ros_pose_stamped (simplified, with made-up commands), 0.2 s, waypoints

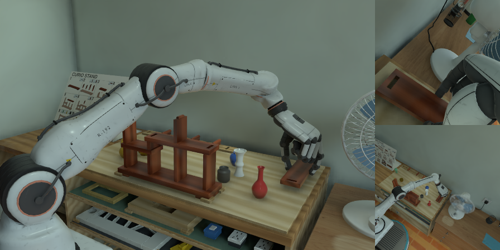R 754 -386 44, 0 -1 -100, 0 -100 1, 32, tips 21 30 176, 21 104 178, 9 62 91, -14 58 81, -31 59 73. Base. Camera -297 -606 475, 82 51 -28, 53 -85 0
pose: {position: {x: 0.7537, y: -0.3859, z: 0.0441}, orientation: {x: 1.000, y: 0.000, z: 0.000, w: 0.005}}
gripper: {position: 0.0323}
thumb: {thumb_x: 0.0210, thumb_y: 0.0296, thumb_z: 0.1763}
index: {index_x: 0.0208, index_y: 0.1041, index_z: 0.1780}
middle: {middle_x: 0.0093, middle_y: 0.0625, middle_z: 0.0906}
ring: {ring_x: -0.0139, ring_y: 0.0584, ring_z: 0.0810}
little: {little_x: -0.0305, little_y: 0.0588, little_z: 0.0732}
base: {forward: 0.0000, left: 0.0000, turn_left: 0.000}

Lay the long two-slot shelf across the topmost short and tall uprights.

pose: {position: {x: 0.7521, y: -0.3823, z: 0.0739}, orientation: {x: 1.000, y: 0.000, z: -0.001, w: 0.004}}
gripper: {position: 0.0172}
thumb: {thumb_x: 0.0235, thumb_y: 0.0631, thumb_z: 0.1681}
index: {index_x: 0.0252, index_y: 0.0710, index_z: 0.1697}
middle: {middle_x: 0.0093, middle_y: 0.0645, middle_z: 0.0886}
ring: {ring_x: -0.0149, ring_y: 0.0604, ring_z: 0.0799}
little: {little_x: -0.0305, little_y: 0.0598, little_z: 0.0723}
base: {forward: 0.0000, left: 0.0002, turn_left: 0.000}
